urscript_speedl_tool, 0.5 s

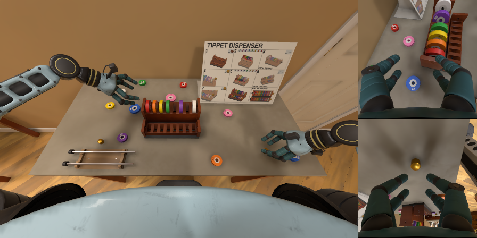R 372 485 164, -40 91 15, -35 0 -94, 35, tips 19 -26 131, 19 25 131, -19 26 131, -19 -26 131. L -200 383 375, 66 71 24, 23 11 -97, 69, tips 19 43 131, 19 -43 131, -19 -43 131, -19 43 131. Base. Head 0 58. Camera 541, 0 85 53, 100 0 0

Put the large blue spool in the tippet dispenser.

speedl(in_tool([-0.001, 0.000, 0.000, 0.00, 0.00, 0.00]), a=5) # right
rq_move(174) # right
set_thumb([0.000, 0.000, 0.000]) # right
set_index([0.000, 0.000, 0.000]) # right
set_middle([0.000, 0.000, 0.000]) # right
set_ring([0.000, 0.000, 0.000]) # right
speedl(in_tool([-0.142, -0.036, 0.057, 0.04, 0.65, -0.21]), a=5) # left
rq_move(97) # left
set_thumb([0.000, 0.000, 0.000]) # left
set_index([0.000, 0.000, 0.000]) # left
set_middle([0.000, 0.000, 0.000]) # left
set_ring([0.000, 0.000, 0.000]) # left
set_base([0.000, 0.000, 0.000])
set_head([0.00, 0.00])
